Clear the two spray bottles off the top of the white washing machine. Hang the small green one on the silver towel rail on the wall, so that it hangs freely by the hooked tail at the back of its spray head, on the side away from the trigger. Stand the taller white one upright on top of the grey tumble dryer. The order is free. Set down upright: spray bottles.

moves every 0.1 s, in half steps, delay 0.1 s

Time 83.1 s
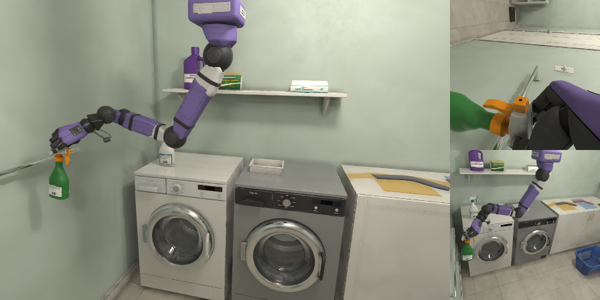C514 R331571526424562518474497403018t516527622i518560622m506560623r488553618l473556607e450558542

R454516507505496509500
R447514508506496511500
R454516507505496509500
R457508505504496507500
R469504506501498506500m499484492r500499500
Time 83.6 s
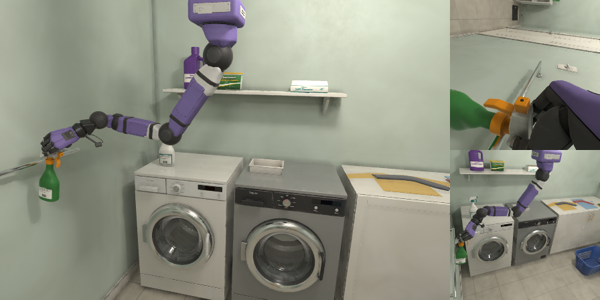C514 R319575528419557518478499403018t516527622i518560622m506560623r488553618l473556607e444554543

R475502504
R486504503500500504500
R492506502501500506500
R496508502502500508500
R498508501
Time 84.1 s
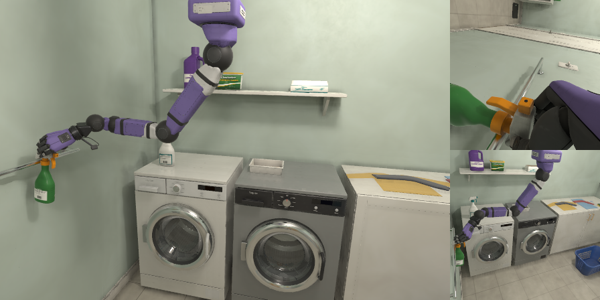C514 R315576529417553517478498402017t516527622i517560622m502559623r488552618l473556607e441552543

R497508499501500506500
R498508501501502506500t501540480m503484492
R498508501
R496506502501500502500
hold
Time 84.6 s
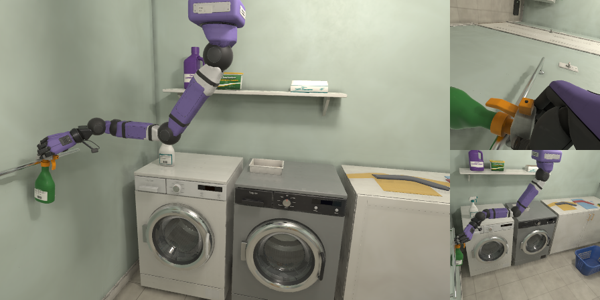C514 R315577528415549518478499402017t514527622i517559622m502559623r488553619l473556607e444554542

hold
R495506503499500498500t501531488i502480493m502488494r500499500
Rt500511497i501494498m501496498r500499500
Rt500499500i501501500m500501500r500501500l500501500
Rt500498500i501502501m500502500r500503500l500502500
Rt500497500i500503501m500503500r500504500l500504500
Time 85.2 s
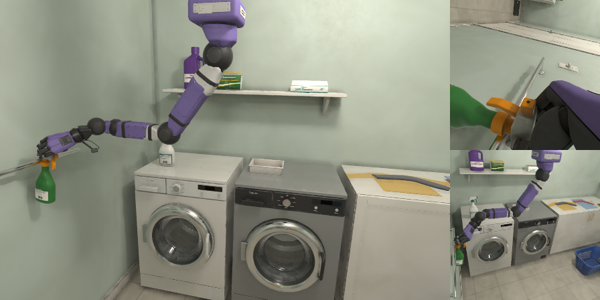C514 R314577529415549518478499402020t514526622i517561622m502560623r487553619l473556607e443554542

Rt500497499i499503500m500504499r500505500l500505500
Rt501493499i501511500m500513499r500522501l499514501
Rt501487500i502518500m501515500r500528501l499520500
Rt501485501i503521500m502518501r500531499l500523497
Ri503515499m502515500r500517500l500516497
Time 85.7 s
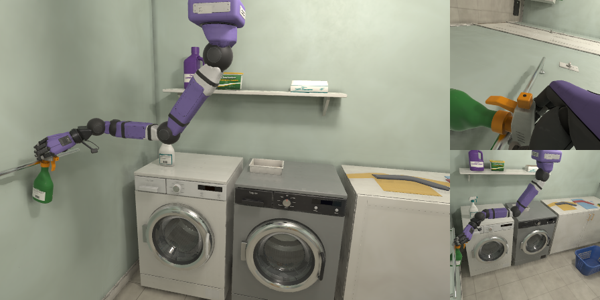C514 R314578529415550518478498402041t515517621i518573623m502573623r487574619l472572608e443554542

Rt500495500r500506500l501509498
Rt500499500l500504499
R504498498
R512494498
R527486495
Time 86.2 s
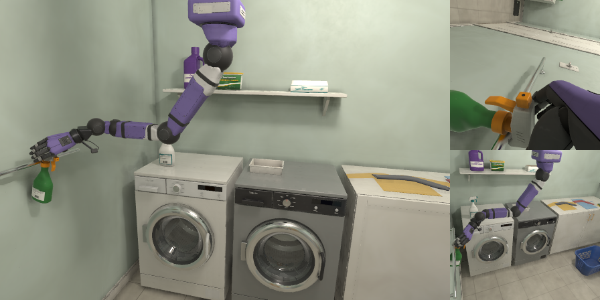C514 R314578529415550518478498402066t515507622i521588623m504588623r487589619l472588605e443554542

R545476491
R560466485
R575460482
R581454481
R577456483
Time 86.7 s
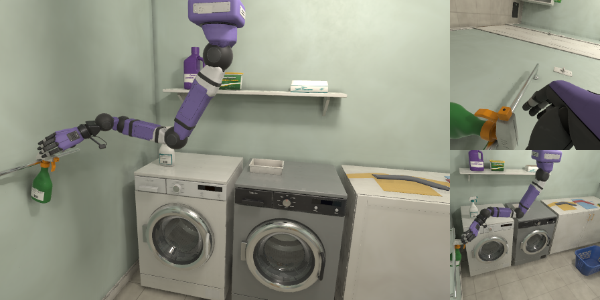C514 R326571526415550518478499402066t515507622i521588622m504588623r487589619l472589604e452559541

R568462486
R549472489
R533482493
R514490497
hold
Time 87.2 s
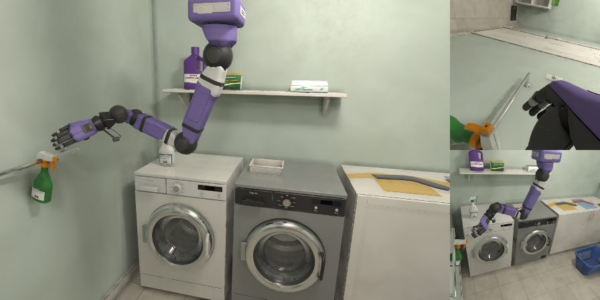C514 R341563523415550518478498402066t515507622i521588622m504588623r487589619l472589604e461563539

hold
hold
B504500500
B516500500
B532500500
R502500504 B547500500
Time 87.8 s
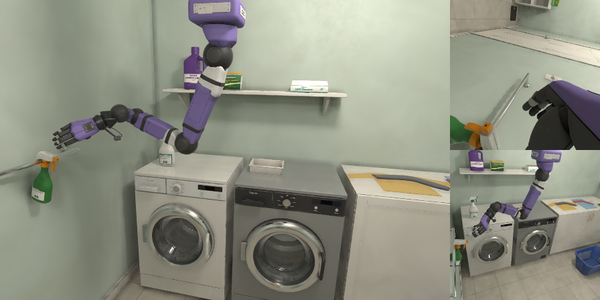C514 R342563524415550518478498402066t515507622i521588622m504588623r487589619l472589604e462563541

B555500500
B557500500
B550500500
B537500500
B519500500
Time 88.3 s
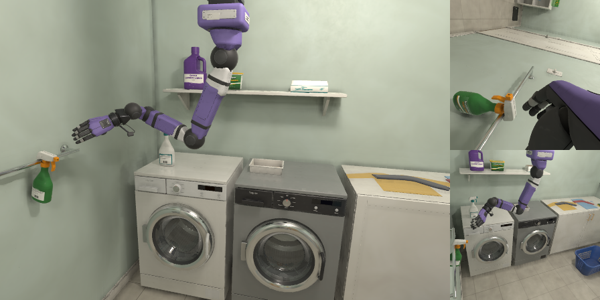C514 R349563549415550518478499402066t515507622i521588622m504588623r487589619l472589604e468563566

hold
hold
hold
hold
hold
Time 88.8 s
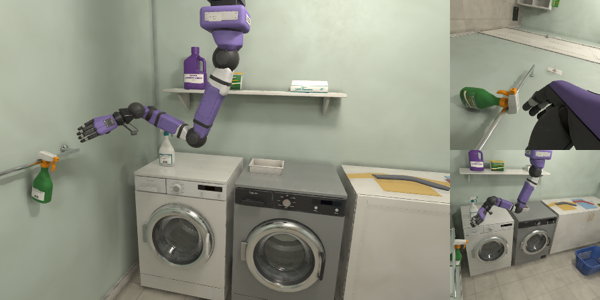C514 R350562554415550518478498402066t515507622i521588622m504588623r487589619l472589604e469563570

R509496516495504498500t500499500l500501500
R520490532487508498500t500491500i501508499m500509500r500509500l500508497
R537484555482514496500t500483500i501515497m500516500r500517500l500510495
R550482566476518493500m500515500
R564482575470522491500m500508500r500507500l500506497
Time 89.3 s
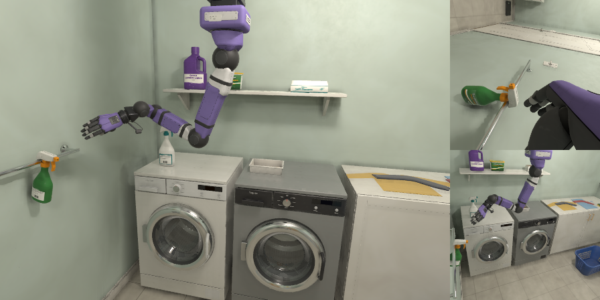C514 R355560561417553519472490405090t515495623i521599620m504600623r487602620l472597601e471564572

R569484576467524490500
R566492571467524490500
R554502566468526488500
R543510561468526488500
R536512558469526489500
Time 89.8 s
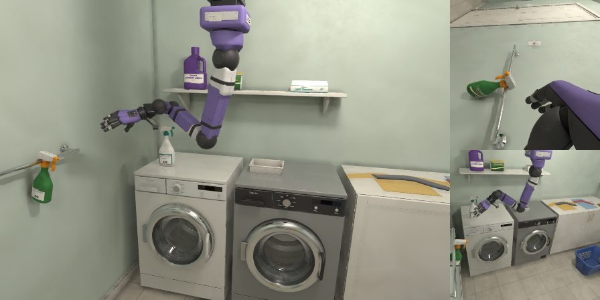C514 R371559579427565519451469419093t515490622i522603619m504605623r487605620l472601599e481566575

R532516555468526492500
R530518554468526492500
R528518555468528492500
R528518555469528494500
R529520553469528494500
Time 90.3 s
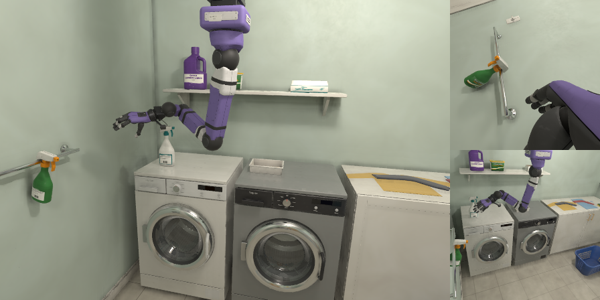C514 R379564594436575515432453443093t515490622i522603619m504605623r487605620l472601599e488568575

R527520554470526496500
R525520555469526497500
R527522554470528498500
R527522554470530498500
R529522553470528498500
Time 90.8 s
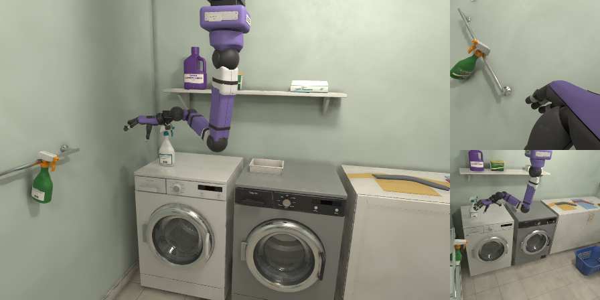C514 R387570607440580508421444475093t515490622i522603619m504605623r487605620l472601599e493569572

R527524554470528498500
R529526553470528500500
R531526552471530502500
R533524552471530502500
R534526550471530502500
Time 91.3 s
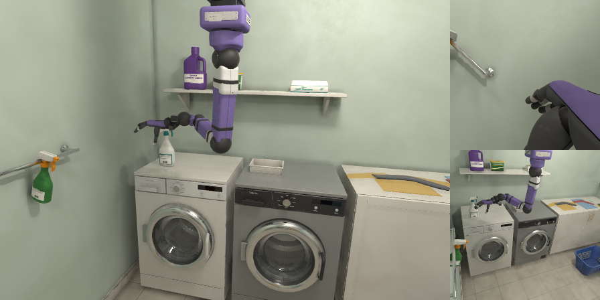C514 R395577620441581501419442510093t515490622i522603619m504605623r487605620l472601599e498569568

R533526552471530502500
R535530552472530504500
R536528553472530504500
R539530551471530505500
R539530551472530506500
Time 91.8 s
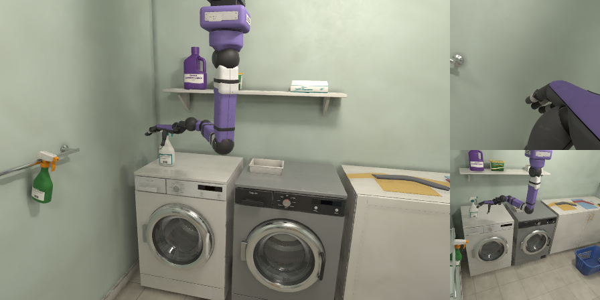C514 R404584632439579496428446544093t515490622i522603619m504605623r487605620l472601599e500570564

R539530551474530507500
R540530553474532507500
R541530555473532508500
R543530554473532508500
R543530554475530509500
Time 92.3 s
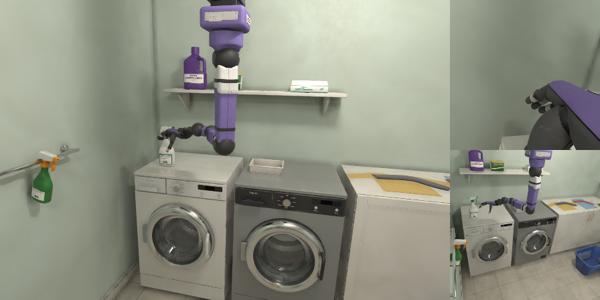C514 R414592645432573495447456573093t515490622i522603619m504605623r487605620l472601599e501570561

R546528555475530509500
R546528559474532512500
R547526561474532512500
R546524564475532513500
R545520569477532512500
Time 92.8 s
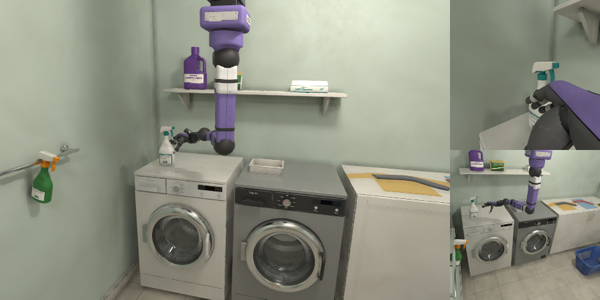C514 R425598659424566498473471592093t515490622i522603619m504605623r487605620l472601599e501570562

R540516578476530515500
R538510586477530517500
R537504596478530519500
R533502598478530519500
R529500603478530519500
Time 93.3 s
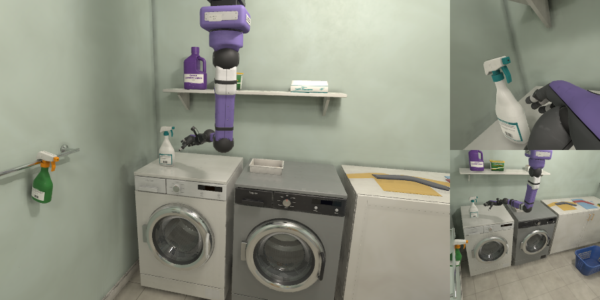C514 R434601681416554507501489599093t515490622i522603619m504605623r487605620l472601599e501569572

R521504596480528518500
R490516578487522514500
R459530554491514509500
R447530529
R459522513
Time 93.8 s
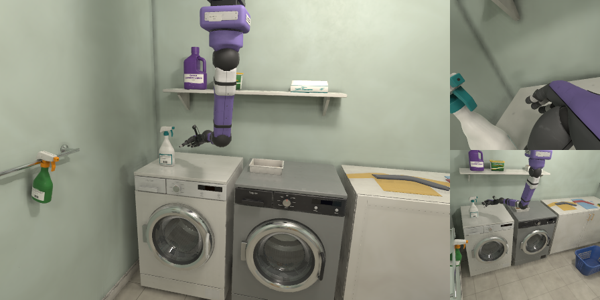C514 R432604701412544516520504598093t515490622i522603619m504605623r487605620l472601599e498566587

R479512503
R491506500
R498502501500502500500
hold
R499500498
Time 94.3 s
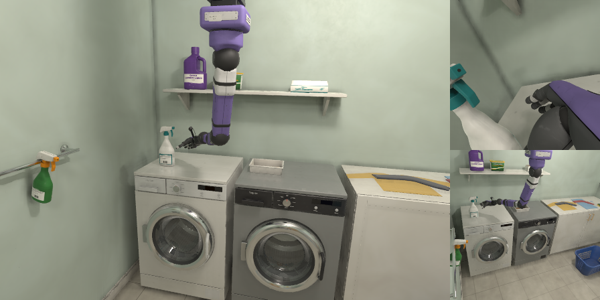C514 R428606702412545517521504598093t515490622i522603619m504605623r487605620l472601599e496565590

hold
R493504499
R477512504
R458522507
R440534510
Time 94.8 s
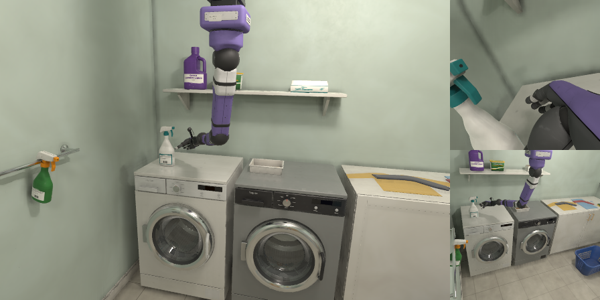C514 R425608702412544517521504598093t515490622i522603619m504605623r487605620l472601599e495565590

R432540512502502499500
R427542513
R435538510t500505500i500496501m500495500r500495500l500497502
R448530510
R464522506t500504500m500496500l500497502
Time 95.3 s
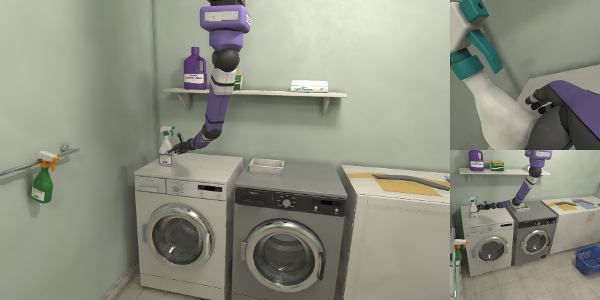C514 R409617705412544518521503598093t515493622i522601620m504602623r487602620l472599600e486560600

R475514504t500504500m500496500r500496500l500497501
R483508502r500497500l500498501
R492504502i500498501
hold
hold
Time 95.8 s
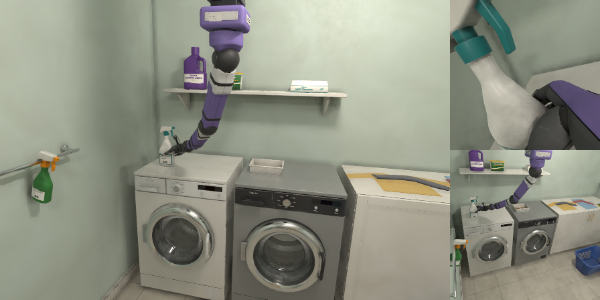C514 R404620706412545518522503598085t515497622i522598621m504598623r487597620l472596601e481556606

Rt500504500i500498501m500496500r500496500l500498501
Ri500496501
Rt500504500i500495501m500495500r500496500l500497501
Rt500504500i500495501m500495500r500496500l500496501
Rt500504500i500496501m500495500r500496500l500498501
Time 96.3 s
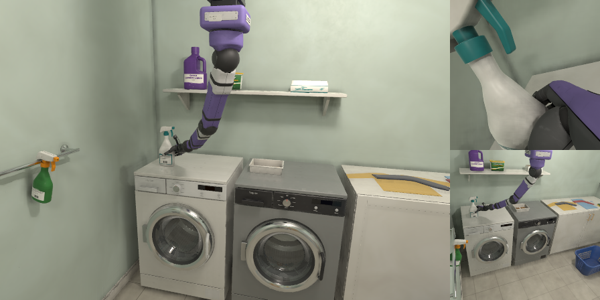C514 R404620706412545518522503598076t515502622i521592622m504593623r488593620l472593603e480556606

Ri500492501m500495500r500496500l500502500
Rt500503500i500492501m500495500r500496500l500502500
Rt500503500m500495500r500496500l501498501
Rt500503500m500495500r500496500l501496501
Rt500503500i500503500m500495500r500496500l500496502
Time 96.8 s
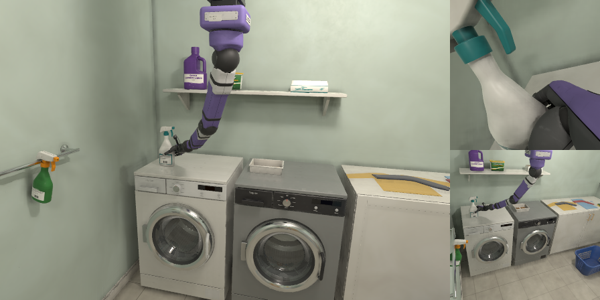C514 R404620706412545518522503598062t515507622i521584623m504585623r488587620l472592603e480556606

Rt500503500m500495500r500496500l500498501
Rt500503500i500503500m500498500r500496500
Rt500504500i500502500m500500499r500496500l500497501
Rt500504500r500495500l500496501
Rr500500499l500496501
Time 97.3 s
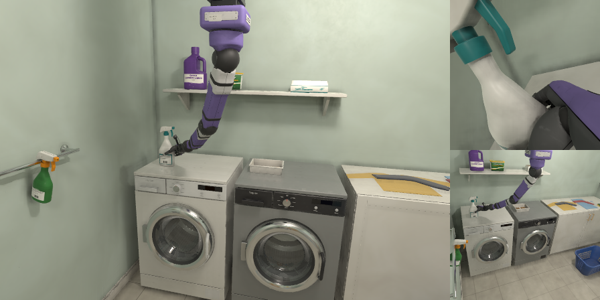C514 R404620706412545518522503598058t515512622i522588623m504582623r488581620l472587605e481556606

Rt500501500r500501500l500497501
Rt500514498i499492501m500496500r500498500l500497501
Rt502530492i499483500m500491499r500495500
Rt504541485i499477499m500486497r500493499
Ri500481499r500493499
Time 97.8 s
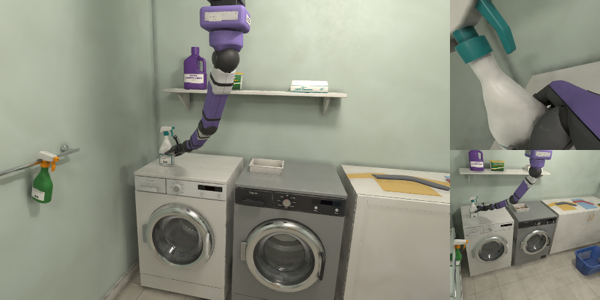C514 R404620706412545518522503598051t516516622i521582623m504582623r487581620l472582606e480556606

Rt503540485i500482499m500485497r501492499l500498500
R500498500
R500490500t503540484
R501478502
R499458503
